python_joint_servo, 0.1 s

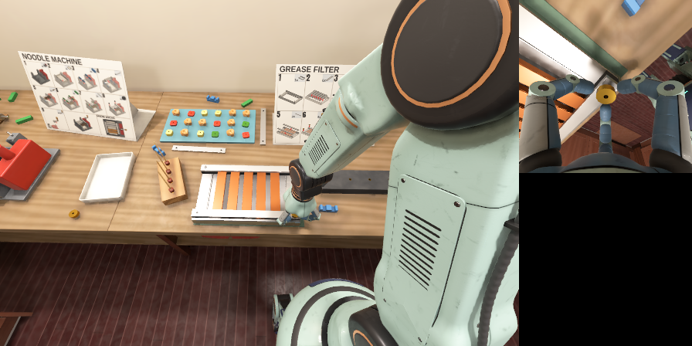R joints -18 23 140 -4 14 -165, 296 99 46, 0 0 -100, -99 -13 0, 37, tips 0 -26 132, 23 13 133, -23 13 132. Torso joints 321. Base. Head 0 57. Camera 38 210 696, 54 0 -84, 0 -100 0
arm.servo_j([-0.313, 0.397, 2.443, -0.078, 0.241, -2.884])
arm.gripper.move(0.037)
arm.move_thumb(0.000, -0.026, 0.132)
arm.move_index(0.023, 0.013, 0.133)
arm.move_middle(-0.023, 0.013, 0.132)
torso.move(0.321)
base.move(0.000, 0.000, 0.000)
head.move(0.001, 1.002)

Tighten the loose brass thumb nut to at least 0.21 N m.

arm.servo_j([-0.312, 0.397, 2.443, -0.077, 0.240, -2.883])
arm.gripper.move(0.035)
arm.move_thumb(0.000, -0.024, 0.132)
arm.move_index(0.021, 0.012, 0.133)
arm.move_middle(-0.021, 0.012, 0.132)
